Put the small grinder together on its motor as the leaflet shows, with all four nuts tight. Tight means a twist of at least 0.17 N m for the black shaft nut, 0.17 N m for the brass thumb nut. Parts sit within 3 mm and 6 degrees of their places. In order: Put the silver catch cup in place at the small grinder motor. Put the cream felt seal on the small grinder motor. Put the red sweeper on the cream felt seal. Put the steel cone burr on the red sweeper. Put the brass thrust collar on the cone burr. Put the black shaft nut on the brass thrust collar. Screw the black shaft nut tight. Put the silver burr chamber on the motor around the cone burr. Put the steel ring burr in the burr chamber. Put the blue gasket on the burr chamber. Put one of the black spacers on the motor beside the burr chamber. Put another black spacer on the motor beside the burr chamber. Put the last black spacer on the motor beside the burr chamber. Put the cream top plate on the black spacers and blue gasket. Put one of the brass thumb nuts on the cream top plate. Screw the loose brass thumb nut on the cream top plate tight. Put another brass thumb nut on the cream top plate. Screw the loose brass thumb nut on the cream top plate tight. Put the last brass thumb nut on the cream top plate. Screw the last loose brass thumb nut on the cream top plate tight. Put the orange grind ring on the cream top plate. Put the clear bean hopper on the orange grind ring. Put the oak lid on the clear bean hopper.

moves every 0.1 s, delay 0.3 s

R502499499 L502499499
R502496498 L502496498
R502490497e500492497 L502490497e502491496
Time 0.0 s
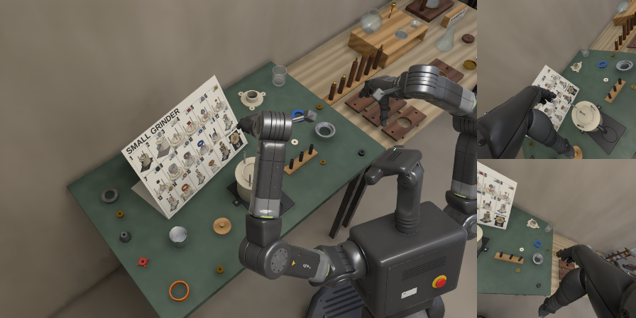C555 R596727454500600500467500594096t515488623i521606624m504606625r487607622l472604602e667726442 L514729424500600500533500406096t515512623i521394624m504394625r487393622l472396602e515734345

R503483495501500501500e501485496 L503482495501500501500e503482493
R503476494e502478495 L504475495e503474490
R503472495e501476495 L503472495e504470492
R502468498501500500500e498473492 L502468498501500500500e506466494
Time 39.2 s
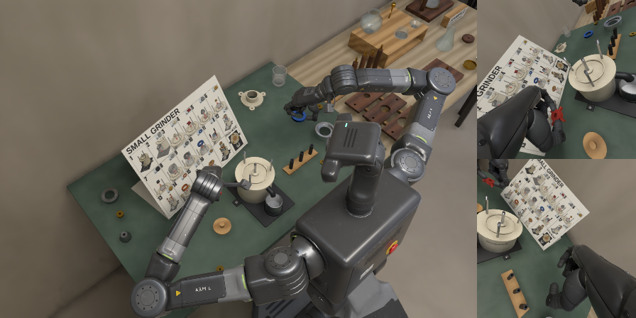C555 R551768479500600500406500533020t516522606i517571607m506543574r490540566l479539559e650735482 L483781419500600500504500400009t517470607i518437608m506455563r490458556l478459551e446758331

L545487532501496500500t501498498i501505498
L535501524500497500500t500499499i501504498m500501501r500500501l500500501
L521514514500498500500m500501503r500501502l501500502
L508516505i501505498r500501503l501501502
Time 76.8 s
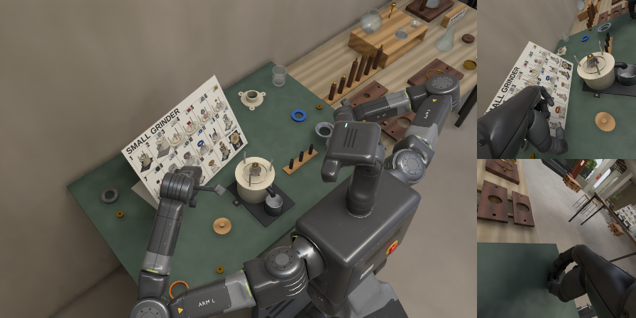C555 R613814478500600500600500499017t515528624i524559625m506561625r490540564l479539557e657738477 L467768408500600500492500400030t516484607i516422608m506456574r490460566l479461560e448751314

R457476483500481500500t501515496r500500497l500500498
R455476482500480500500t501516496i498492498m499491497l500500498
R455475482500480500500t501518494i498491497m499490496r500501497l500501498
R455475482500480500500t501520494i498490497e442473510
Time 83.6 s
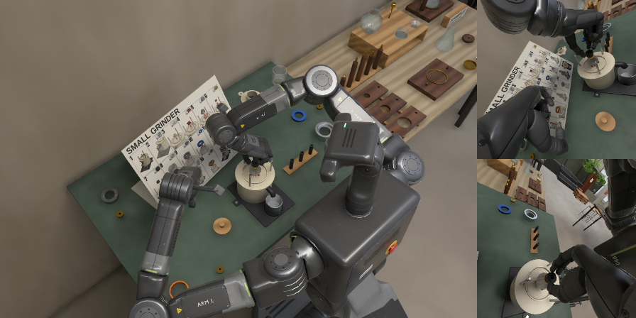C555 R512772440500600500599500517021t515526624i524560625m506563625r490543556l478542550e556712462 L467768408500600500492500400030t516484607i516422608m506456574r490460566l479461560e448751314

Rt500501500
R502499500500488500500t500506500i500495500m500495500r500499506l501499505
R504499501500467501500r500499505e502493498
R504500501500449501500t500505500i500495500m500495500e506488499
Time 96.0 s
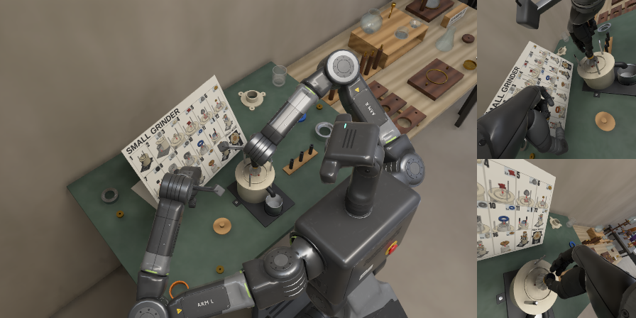C555 R512772440500600499500501600013t519533625i524560626m506561626r490540566l479539560e567698462 L467768407500600500492500400030t516484607i516422608m506456574r490460566l479461560e448751314

R501498499500437500500
R501499499500441500500e547525528
R501499500499445501500
R501499500499450501500
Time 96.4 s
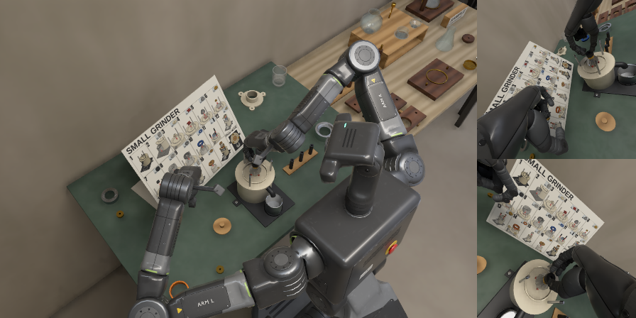C555 R512772440501600500422501563012t515533625i524560626m506561626r490540566l479539560e584704477 L467768408500600500492500400030t516484607i516422608m506456574r490460566l479461560e448751314

R501499500499454501500
R500501500499478501500
R500504501499511501500e498490496
R501506500499535500500e487477489
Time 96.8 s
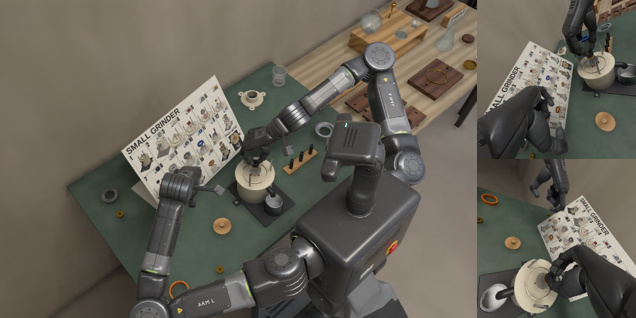C555 R512772439501600501400501496012t515533625i524560626m506561626r490540566l479539560e600713485 L467768408500600500492500400030t516484607i516422608m506456574r490460566l479461560e448751314

R502504500500546500500e477474485
R501503500500552500500e465475481
R501503501500557500500
R501503500500562499500t503499501e447476468
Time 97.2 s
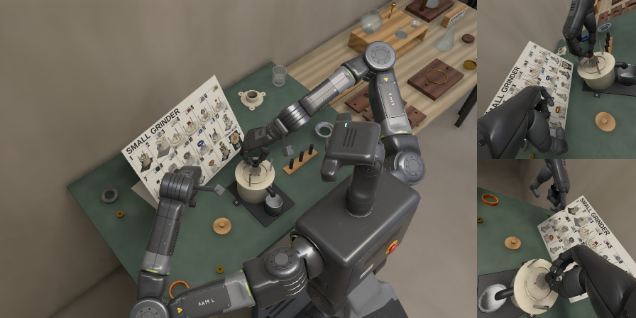C555 R512773440500600500400500503012t514534624i524560626m506561626r490540566l479539560e600712485 L467768408500600500492500400030t516484607i516422608m506456574r490460566l479461560e448751314

R501503501500565499500
R501503500500566499500
R502503500501567500500t505499500e450495464
R502503500501567499500
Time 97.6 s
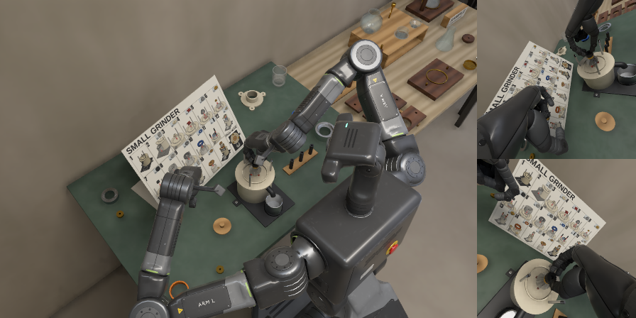C555 R512773440500600499436501577012t513534624i524560626m506561626r490540566l479539560e585703476 L467768407500600500492500400030t516484607i516422608m506456574r490460566l479461560e448751314

R502503500501568499500
R501503500500568499500t505499500e467523487
R501501500500549499500e478526498
R501498501500503499500t505499501e498497496
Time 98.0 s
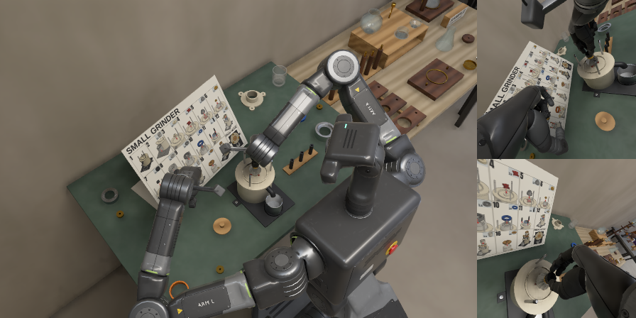C555 R512773440499600499518501598013t514533624i524560626m506561626r490540566l479539560e567699463 L467768407500600500492500400030t516484607i516422608m506456574r490460566l479461560e448751314

R501495501500461500500e517468491
R502495501500439500500e529467500
R502497499500434499500t500501500e533488519
R501498499500434500500t497501500
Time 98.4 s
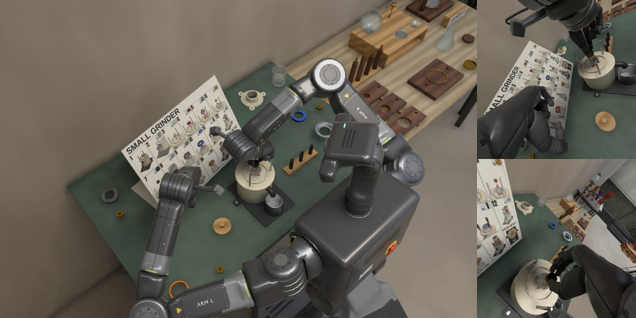C555 R512773440499600500553501585013t517533624i524560626m506561626r490540566l479539560e559704460 L466768408500600500492500400030t516484607i516422608m506456574r490460566l479461560e448751314

R500499500500435501500
R500499500500435501500
R501499499500436500500
R501499499500439501500e550526533
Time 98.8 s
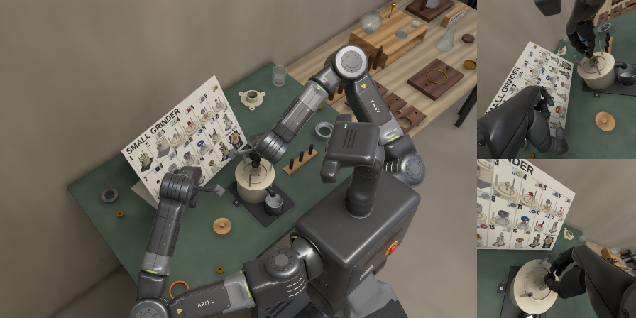C555 R512772440500600499469501595013t517533625i524560626m506561626r490540566l479539560e572697465 L467768407500600500492500400030t516484607i516422608m506456574r490460566l479461560e448751314

R501499499499444501500
R501499500499449501500
R501498500499453501500
R501499500499457501500
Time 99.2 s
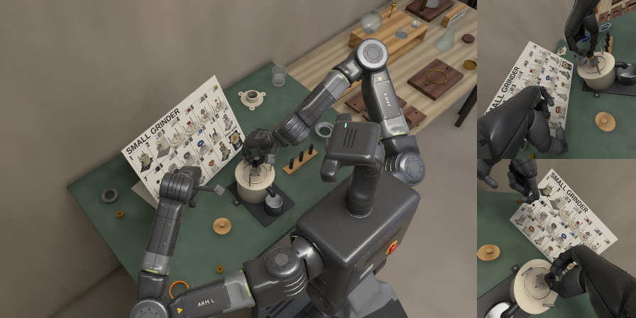C555 R512772440501600500412501548013t516533625i524560626m506561626r490540566l479539560e591705479 L467768408500600500492500400030t516484607i516422608m506456574r490460566l479461560e448751314

R500499500499471501500
hold
R501499500500497500500
hold
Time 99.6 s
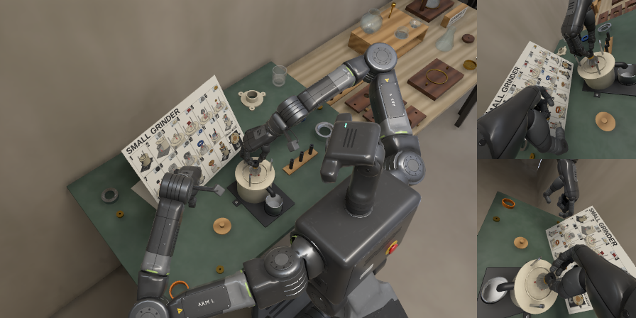C555 R512772439500600500402500479013t516533625i524560626m506561626r490540566l479539560e602715486 L467768408500600500492500400030t516484607i516422608m506456574r490460566l479461560e448751314

hold
hold
R502502501500517500500
R502505501500533500500
R501505500500543500500
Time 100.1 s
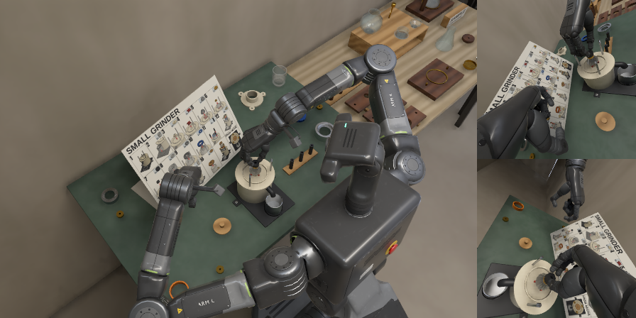C555 R511772439500600500404500473013t516533625i524560626m506561626r490540566l479539560e602717487 L467768408500600500492500400030t516484607i516422608m506456574r490460566l479461560e448751314

R501504499500548500500
R501503500500553500500t501500500
R501503500500557500500
R501503500500562499500
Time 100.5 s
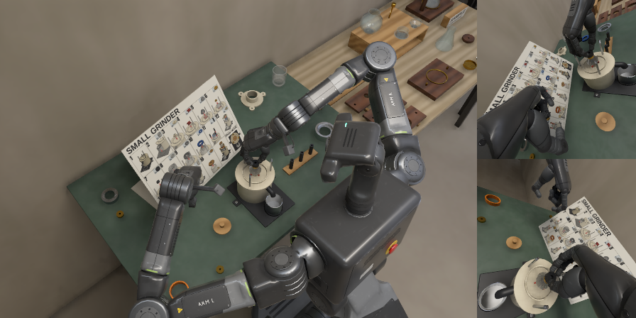C555 R512773440500600500400500508013t514533625i524560626m506561626r490540566l479539560e599712485 L467768408500600500492500400030t516484607i516422608m506456574r490460566l479461560e448751314

R501503500500565499500t503500500
R502503500501566499500t504500500e446489462
R502503500501567499500t505501500
R502503500501567499500e458500467
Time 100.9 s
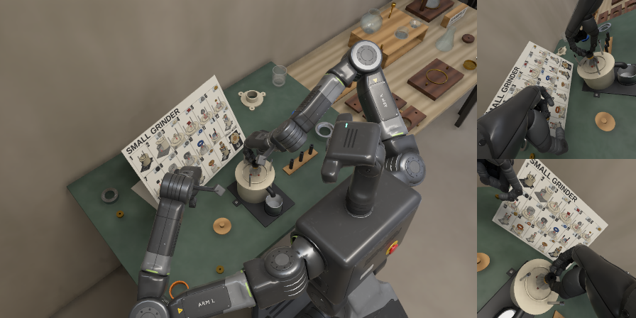C555 R512773440500600499433501574013t512533624i524560626m506561626r490540566l479539560e583704476 L467768408500600500492500400030t516484607i516422608m506456574r490460566l479461560e448751314

R502503500500567499500t506501500
R502503500500567499500e469527490
R501500500500535499500t506501500e484520499
R501496501500488499500e504488495
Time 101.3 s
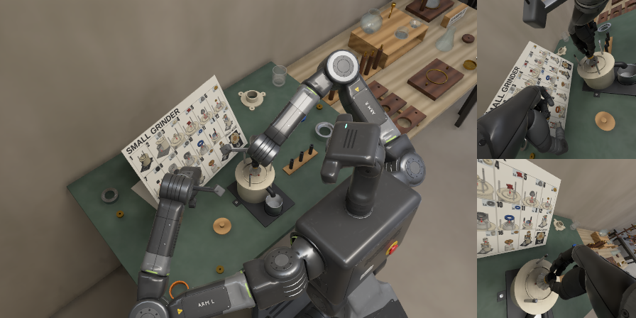C555 R512773440499600499514501599013t513533624i524560626m506561626r490540566l479539560e566701463 L467768407500600500492500400030t516484607i516422608m506456574r490460566l479461560e448751314

R501495502500450500500e520472498
R502496500500435500500e530478510
R502498499500433500500t498500500
R501498499500434500500t496500500
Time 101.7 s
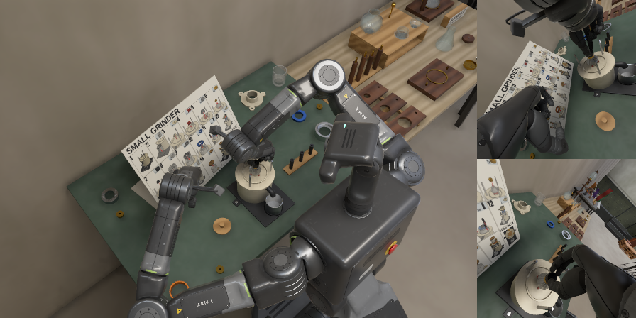C555 R512773440499600500563501578012t516534624i524560626m506561626r490540566l479539560e560704461 L466768407500600500492500400030t516484607i516422608m506456574r490460566l479461560e448751314

R500498500500434500500
R500499499500433500500e551516537
R501499499500436501500
R502499499500440501500e550520528
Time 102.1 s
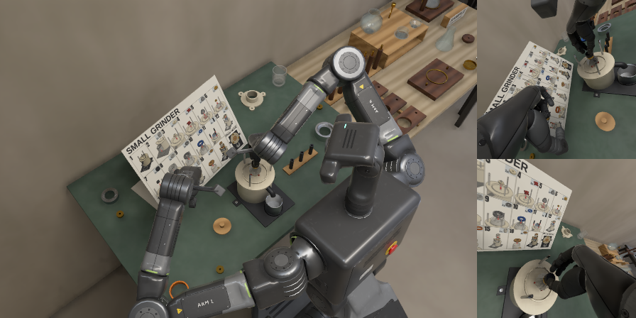C555 R512772440500600499474501597012t517534624i524560626m506561626r490540566l479539560e573699468 L467768407500600500492500400030t516484607i516422608m506456574r490460566l479461560e448751315

R501499499499446501500
R500499499499450501500e532520516
R500499500499454501500
R501500501499466501500
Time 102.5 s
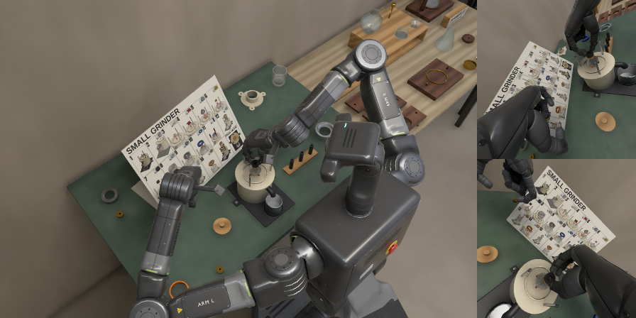C555 R512772440501600500410501543012t515534624i524560626m506561626r490540566l479539560e592706481 L467768408500600500492500400030t516484607i516422608m506456574r490460566l479461560e448751314

R501503501499496500500e502501501
R501505500499524500500e491480490
R501505499500542500500
R501504499500549500500
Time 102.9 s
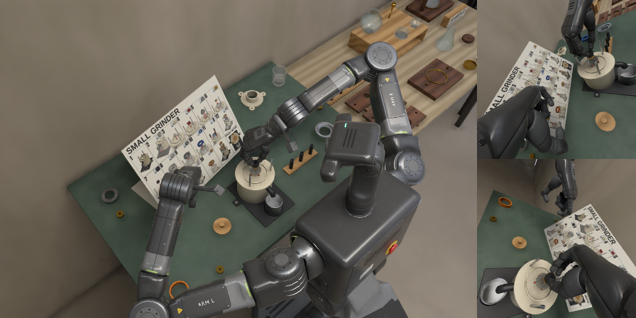C555 R512772439500600501401500488012t515534624i524560626m506561626r490540566l479539560e602714486 L467768408500600500492500400030t516484607i516422608m506456574r490460566l479461560e448751314

R501504500500554500500t502499501
R501503501500558500500t503498501e453476471
R501503501500564500500t504498501
R501504501500567499500
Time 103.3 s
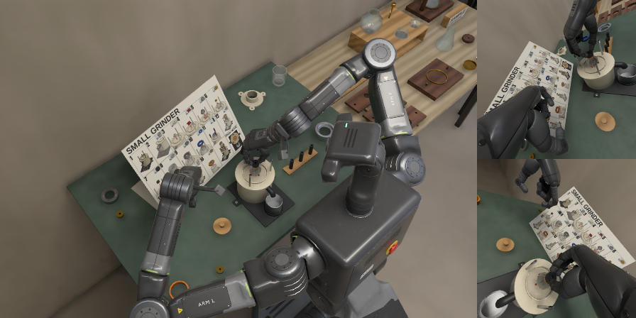C555 R512773440500600500404500527011t513534624i524560626m506561626r490540566l479539560e596706481 L467768407500600500492500400030t516484607i516422608m506456574r490460566l479461560e448751314

R502504500500568499500t505498501e447492462
R502504500501567499500t506498501e453497464
R502504500501567499500e459504469
R502504500500568499500t506498501e463523485
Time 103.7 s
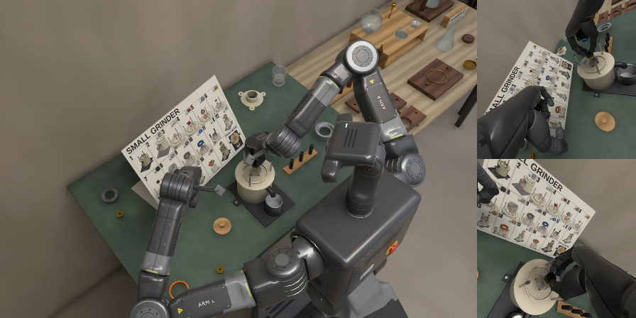C555 R512773440500600499444500583012t512534624i524560626m506561626r490540566l479539560e578698469 L467768407500600500492500400030t516484607i516422608m506456574r490460566l479461560e448751314

R501503500500564499500t506498501e470541503
R501500501500527499500
R501497502500480499500e507484494
R501496501500446500500e524464494
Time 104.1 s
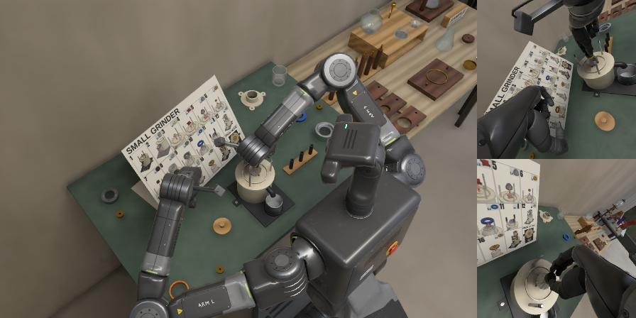C555 R512773440499600499540501592012t514534624i524560626m506561626r490540566l479539560e563699459 L467768407500600500492500400030t516484607i516422608m506456574r490460566l479461560e448751314

R502496499501435500500
R502498498500433500500t498500500
R501498500500434500500t496501500
R500499501500434501500
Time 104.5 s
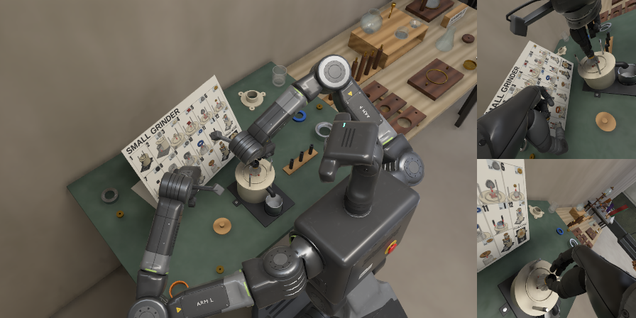C555 R512773440500600499535501594014t519532625i524560626m506561626r490540566l479539560e563698459 L466768408500600500492500400030t516484607i516422608m506456574r490460566l479461560e448751315

R500499500500434501500
R501499499500437501500
R501498499500441501500
R501499499499446501500
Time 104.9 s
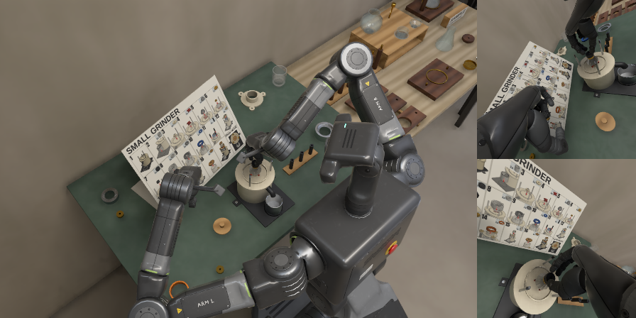C555 R512772440501600500449501586013t516533625i524560626m506561626r490540566l479539560e579699471 L467768408500600500492500400030t516484607i516422608m506456574r490460566l479461560e448751315

R501499500499451500500e529525517
R501499500499454500500
R500500501499471501500
R500503501499502501500e501494498
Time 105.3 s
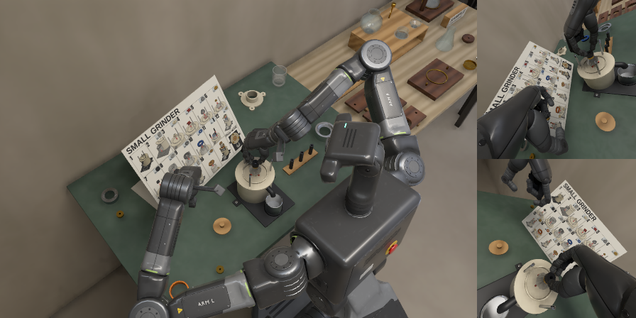C555 R512772439500600500403500523013t515533625i524560626m506561626r490540566l479539560e597709483 L467768408500600500492500400030t516484607i516422608m506456574r490460566l479461560e448751314

R501505500499530500500e490476489
R502505499500544500500
R502504500500551500500
R501504501500555500500t502499500
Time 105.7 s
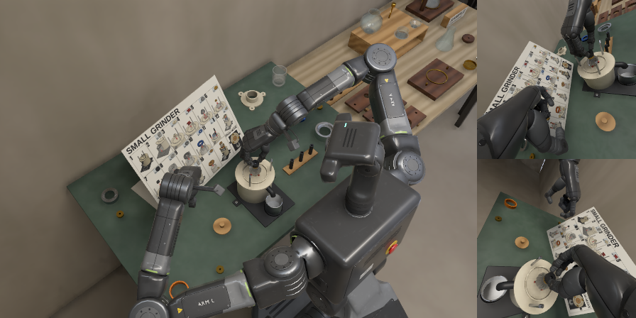C555 R512773440500600500401500486013t515533625i524560626m506561626r490540566l479539560e601714486 L467768408500600500492500400030t516484607i516422608m506456574r490460566l479461560e448751314

R501504501500560500500t503499500e450476470
R501504501500564499500e445478463
R501503501500566499500t504499500e445485461
R501503500501567499500
